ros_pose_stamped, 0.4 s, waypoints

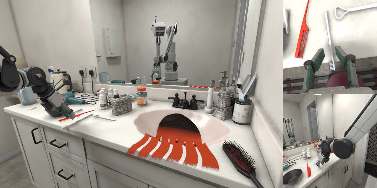R 475 57 51, 50 0 -87, 0 -100 0, 30. Base. Camera 77 -581 325, 84 47 -26, 48 -88 -5
pose: {position: {x: 0.4753, y: 0.0565, z: 0.0514}, orientation: {x: 0.966, y: -0.001, z: 0.260, w: 0.001}}
gripper: {position: 0.0299}
base: {forward: 0.0000, left: 0.0000, turn_left: 0.000}

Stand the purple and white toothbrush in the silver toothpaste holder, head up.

pose: {position: {x: 0.4752, y: 0.0548, z: 0.0147}, orientation: {x: 0.966, y: -0.001, z: 0.257, w: 0.001}}
